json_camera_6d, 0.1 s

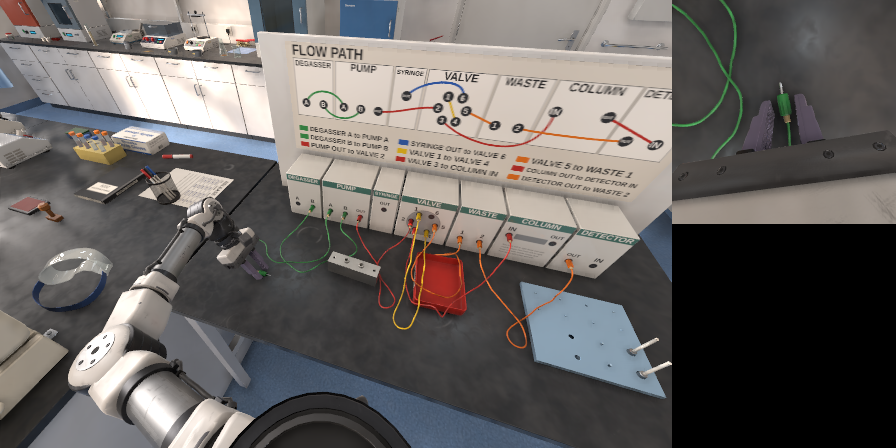R -219 136 785, 48 73 49, -32 66 -68, 26. Base. Head -8 44. Camera 659, 0 -72 -69
{"arm": {"position": [-0.219, 0.136, 0.785], "rotation": [0.821, -0.168, -0.545, -0.315, 0.663, -0.680], "gripper": 0.026}, "base": [0.000, 0.000, 0.000], "head": [-0.138, 0.767]}

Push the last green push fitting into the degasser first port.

{"arm": {"position": [-0.219, 0.136, 0.785], "rotation": [0.821, -0.168, -0.545, -0.315, 0.662, -0.680], "gripper": 0.000}, "base": [0.000, 0.000, 0.000], "head": [-0.137, 0.767]}
